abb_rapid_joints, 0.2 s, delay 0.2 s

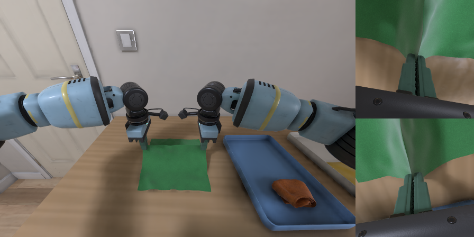R joints 133 23 -90 85 95 -92 -26, 581 -99 843, 3 0 -100, 100 -3 3, 2. L joints 139 27 -99 86 100 -86 -34, 586 130 840, 3 0 -100, -100 3 -3, 2. Torso joints 255. Base. Head 0 32. Camera 249 0 1177, 85 0 -53, 0 -100 0
T_ROB_R: MoveAbsJ [133.4,23.1,-90.4,84.9,95.0,-92.3,-26.4], vmax, fine, tool0;
T_ROB_R: g_MoveTo 2.0;
T_ROB_L: MoveAbsJ [139.1,26.9,-99.4,86.3,100.4,-86.4,-33.6], vmax, fine, tool0;
T_ROB_L: g_MoveTo 2.1;
Set_torso [255.3];
Set_base [0.0,0.0,0.0];
Set_head [0.0,32.0];

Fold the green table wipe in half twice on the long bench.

T_ROB_R: MoveAbsJ [137.3,22.8,-87.5,84.6,96.1,-95.9,-26.0], vmax, fine, tool0;
T_ROB_R: g_MoveTo 0.6;
T_ROB_L: MoveAbsJ [143.0,27.1,-96.3,86.4,101.5,-90.3,-33.3], vmax, fine, tool0;
T_ROB_L: g_MoveTo 0.0;
Set_base [0.0,0.1,0.0];
